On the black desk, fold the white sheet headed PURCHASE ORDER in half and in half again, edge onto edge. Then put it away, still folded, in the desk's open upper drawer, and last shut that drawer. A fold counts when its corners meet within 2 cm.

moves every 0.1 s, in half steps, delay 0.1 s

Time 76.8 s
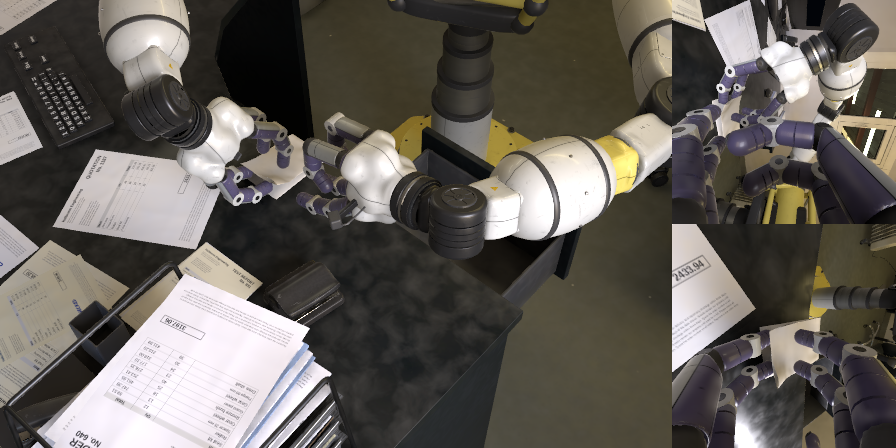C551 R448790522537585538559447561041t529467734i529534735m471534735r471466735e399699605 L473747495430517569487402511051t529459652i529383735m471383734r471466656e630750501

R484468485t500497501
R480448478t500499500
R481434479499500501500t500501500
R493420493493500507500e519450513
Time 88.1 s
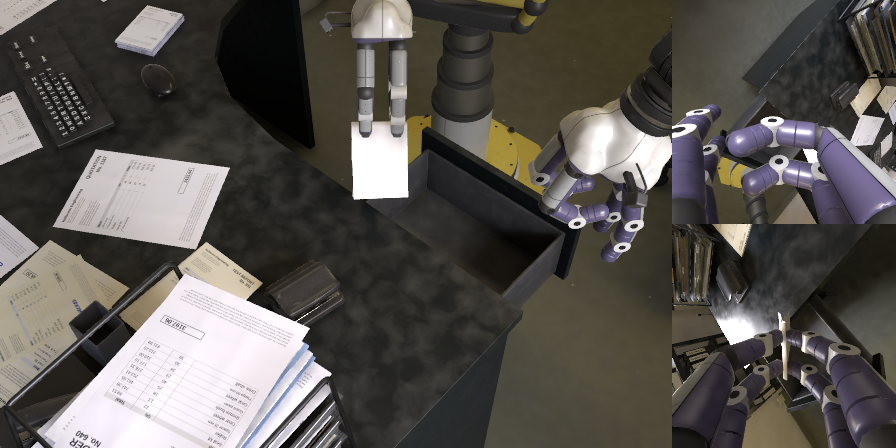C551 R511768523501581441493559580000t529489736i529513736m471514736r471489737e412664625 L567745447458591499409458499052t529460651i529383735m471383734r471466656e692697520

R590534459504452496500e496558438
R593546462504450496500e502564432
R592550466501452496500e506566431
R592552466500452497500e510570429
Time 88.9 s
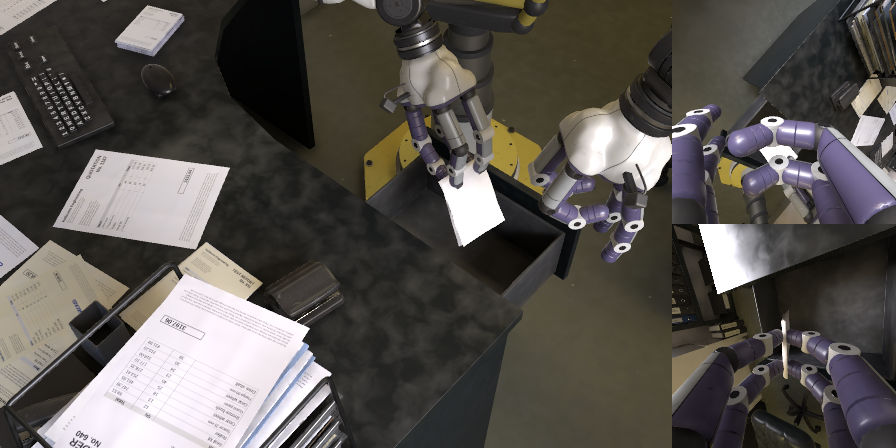C551 R548788509534584459446554565000t529489736i529513736m471514736r471489737e419689596 L567745447458591499409458499052t529460651i529383735m471383734r471466656e692697520

R527612481491488492500
R520614486490494490500
R510608490491496492500e497566472
R506602497493496493500e495564476
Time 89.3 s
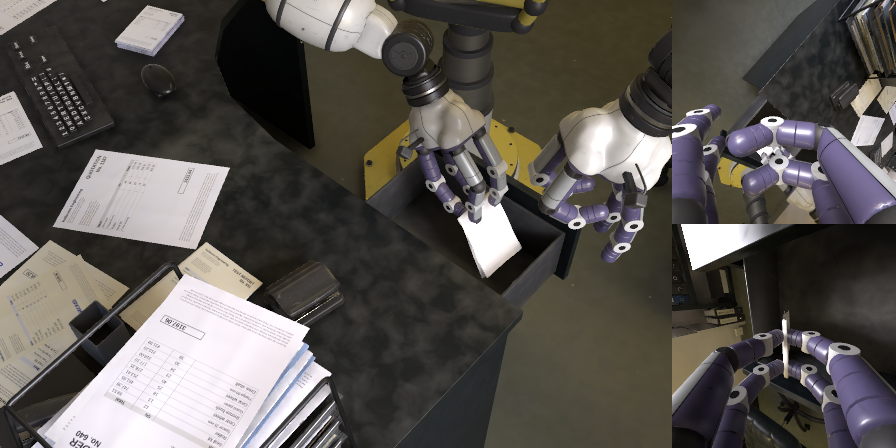C551 R554810505541581458443559558000t529489736i529513736m471514736r471489737e420704588 L567745447458591499409458499052t529460651i529383735m471383734r471466656e692697520

R496586504e487558485
R489580514e486552489
R482568519e482542496
R479560521501500501500
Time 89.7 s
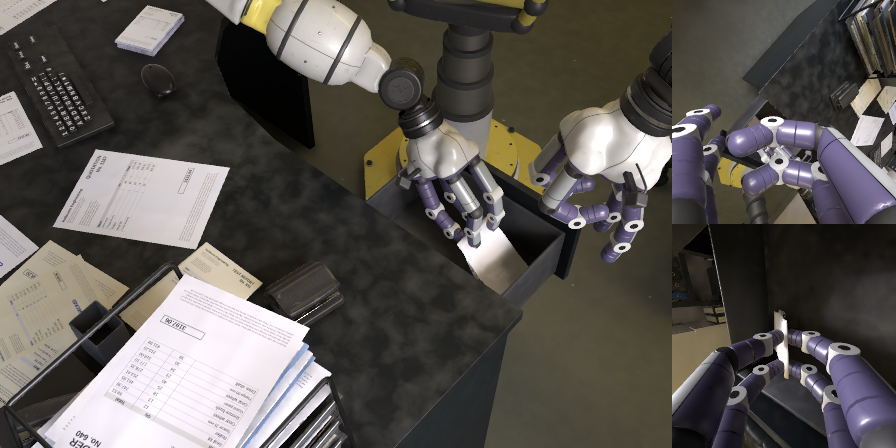C551 R553828506544579457444561556000t529489736i529513736m471514736r471489737e417714586 L567745447458591499409458499052t529460651i529383735m471383734r471466656e692697520

R480550520503500503500
R483540517504500504500
R486532514506500506500
R490524510
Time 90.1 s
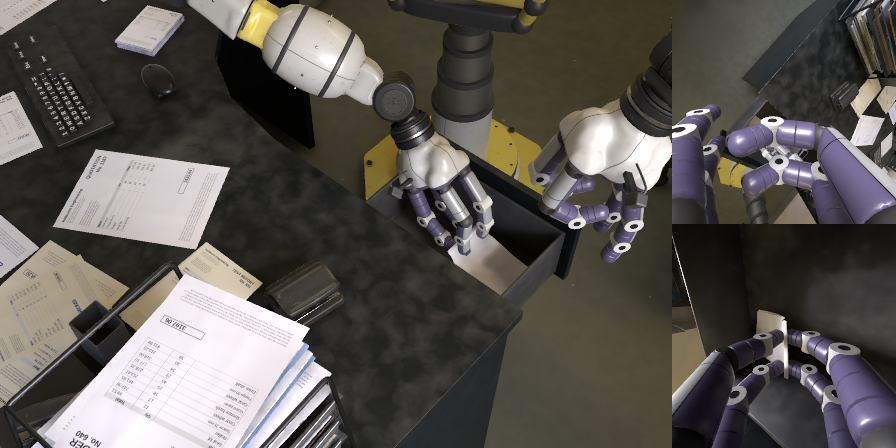C551 R549837510542580458443560556000t529489736i529513736m471514736r471489737e415719585 L567745447458591499409458499052t529460651i529383735m471383734r471466656e692697520

hold
R497504503501500501500
hold
R500500500
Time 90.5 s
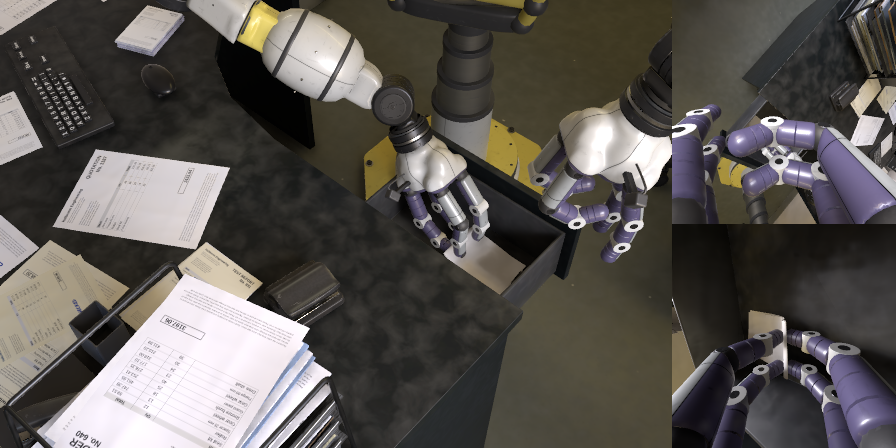C551 R548840511541582459442558557000t529489736i529513736m471514736r471489737e415719585 L567745447458591499409458499052t529460651i529383735m471383734r471466656e692697520

Rt500515493i500480491m500479491r500521490
Rt500499497i500496496m500496496r500504495
Rt500475500i500527500m500527500r500471500
Rt500456500i500542500m500541500r500453499
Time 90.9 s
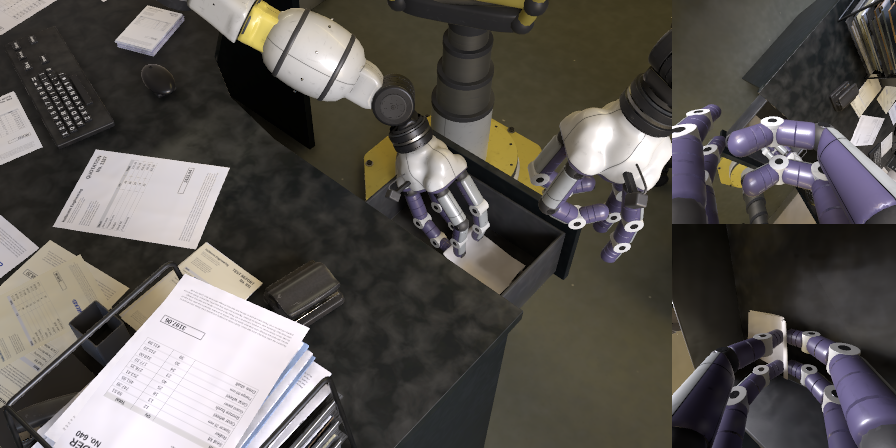C551 R548840511541582460442558557000t529487735i529513735m471514735r471488735e415719585 L567745447458591499409458499052t529460651i529383735m471383734r471466656e692697520

Ri500539501r500457501
Rt500474499i500531499m500531499r500469499
Rt500486499i500526499m500526499r500485499
Rt500491499i500525499m500526499r500492499
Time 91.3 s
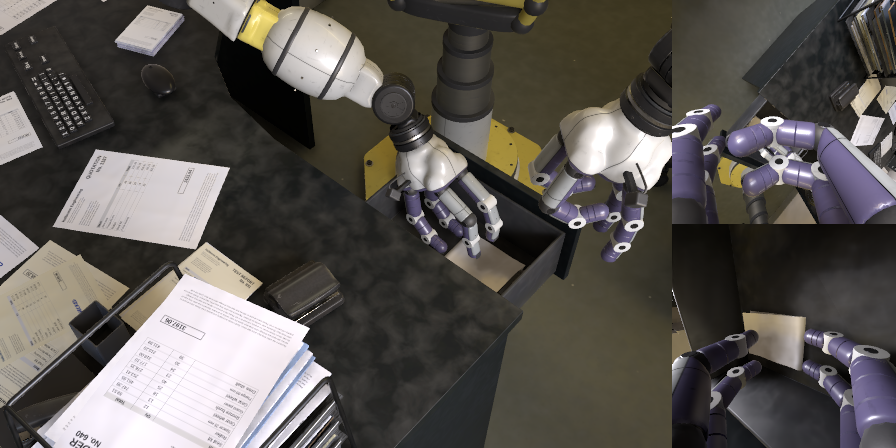C551 R549838511541582459442558557083t529442736i529550734m471550734r471440735e416718585 L567745447458591499409458499052t529460651i529383735m471383734r471466656e692697520

Ri500524499m500524499
Ri500523500m500524500 L500500500
Ri500523501m500523501
Ri500522501m500523501
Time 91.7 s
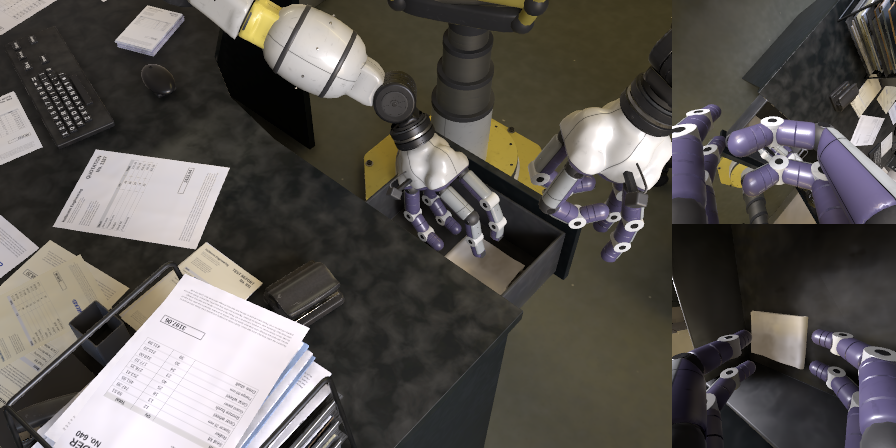C551 R549837511541582460442557557098t529435735i529559732m471559732r471435735e416717585 L567745447458591499409458499052t529460651i529383735m471383734r471466656e692697520

Ri500523502m500523502
Ri500523502m500524502
Ri500524502m500525502
Ri500524501
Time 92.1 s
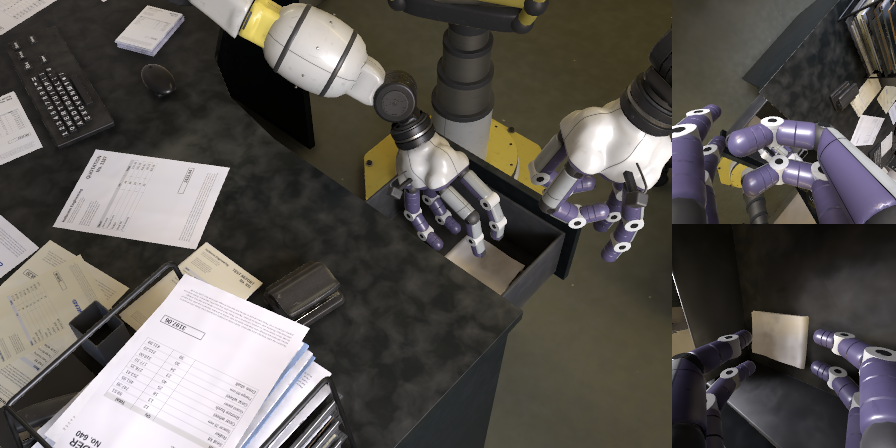C551 R549837510541582460442557557101t529435735i529562733m471561733r471435735e416716585 L567745448458591499409458499052t529460651i529383735m471383734r471466656e692697520

Ri500524501m500525501
R492524509501500501500i500525501m500525501e501502499
R489524511504500504500m500526501e504496499
R487522513507500507500i500526501m500526501e508492497
